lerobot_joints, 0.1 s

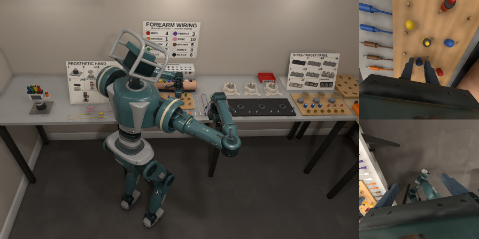R joints 108 91 -101 136 -85 95 -90, 290 -343 1022, 0 0 -100, -71 -70 0, 110. L joints 69 18 -87 72 -108 81 4, 516 71 835, 1 0 -100, 78 63 1, 28. Torso joints 426. Base. Camera -728 -755 2120, 60 38 -71, 59 -81 6
{"right_j1.pos": 108.4, "right_j2.pos": 91.1, "right_j3.pos": -101.3, "right_j4.pos": 135.7, "right_j5.pos": -85.2, "right_j6.pos": 95.3, "right_j7.pos": -89.8, "right_grip.pos": 100, "left_j1.pos": 69.1, "left_j2.pos": 17.6, "left_j3.pos": -86.7, "left_j4.pos": 72.4, "left_j5.pos": -108.5, "left_j6.pos": 81.1, "left_j7.pos": 4.4, "left_grip.pos": 26, "t1.pos": 426.1, "forward.pos": 0.0, "left.pos": 0.0, "turn_left.pos": 0.0}

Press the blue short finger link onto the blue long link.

{"right_j1.pos": 108.4, "right_j2.pos": 91.1, "right_j3.pos": -101.3, "right_j4.pos": 135.7, "right_j5.pos": -85.2, "right_j6.pos": 95.3, "right_j7.pos": -89.8, "right_grip.pos": 100, "left_j1.pos": 68.9, "left_j2.pos": 17.6, "left_j3.pos": -86.8, "left_j4.pos": 72.2, "left_j5.pos": -108.6, "left_j6.pos": 80.8, "left_j7.pos": 4.3, "left_grip.pos": 25, "t1.pos": 426.1, "forward.pos": -0.2, "left.pos": 0.1, "turn_left.pos": 0.0}
